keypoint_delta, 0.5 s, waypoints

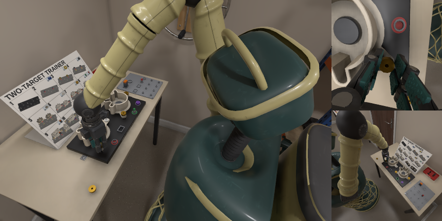R -227 660 430, 0 100 -1, 77 0 -64, 24. Base. Camera 737, 7 70 71, 100 -9 0

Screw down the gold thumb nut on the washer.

R500500499520500489479500515 B500500500
